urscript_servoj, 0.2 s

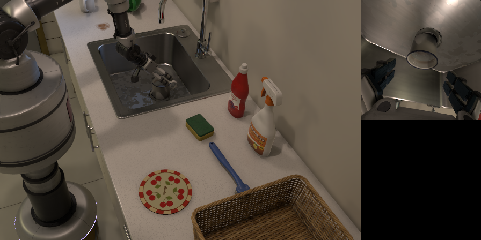R joints -20 70 102 0 -31 0, 580 195 858, 58 21 -79, -33 94 0, 120. Torso joints 212. Camera 128 -1029 1879, 30 64 -71, 92 -38 4
servoj([-0.3411, 1.2302, 1.7811, 0.0018, -0.5340, 0.0027])
rq_move(0)
set_torso([0.212])

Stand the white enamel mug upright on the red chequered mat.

servoj([-0.3386, 1.2391, 1.7708, -0.0026, -0.5326, 0.0047])
